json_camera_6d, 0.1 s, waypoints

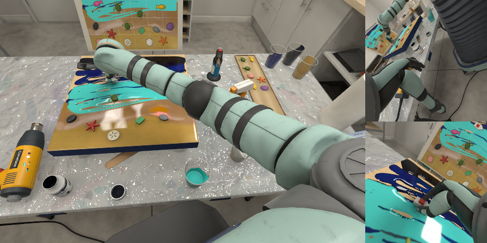R -274 -162 674, -31 56 77, -9 -83 56, 7, tips 13 25 104, 13 53 106, 5 37 56. L -586 347 348, 1 60 80, -66 61 -45, 81, tips 13 16 100, 18 -95 101, 3 -95 102. Base. Head -25 50. Camera 612, 5 -56 -83
{"right": {"position": [-0.274, -0.162, 0.674], "rotation": [-0.947, -0.104, -0.303, -0.088, -0.825, 0.558], "gripper": 0.007, "thumb": [0.013, 0.025, 0.104], "index": [0.013, 0.053, 0.106], "middle": [0.005, 0.037, 0.056]}, "left": {"position": [-0.586, 0.347, 0.348], "rotation": [0.755, 0.520, -0.399, -0.655, 0.607, -0.450], "gripper": 0.081, "thumb": [0.013, 0.016, 0.100], "index": [0.018, -0.095, 0.101], "middle": [0.003, -0.095, 0.102]}, "base": [0.000, 0.000, 0.000], "head": [-0.435, 0.874]}

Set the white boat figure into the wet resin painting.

{"right": {"position": [-0.274, -0.160, 0.676], "rotation": [-0.950, -0.110, -0.293, -0.078, -0.825, 0.560], "gripper": 0.000, "thumb": [0.013, 0.031, 0.104], "index": [0.014, 0.048, 0.105], "middle": [0.005, 0.037, 0.056]}, "left": {"position": [-0.586, 0.347, 0.348], "rotation": [0.756, 0.518, -0.399, -0.654, 0.607, -0.451], "gripper": 0.081, "thumb": [0.013, 0.017, 0.100], "index": [0.018, -0.096, 0.101], "middle": [0.003, -0.095, 0.102]}, "base": [0.000, 0.000, 0.000], "head": [-0.432, 0.873]}
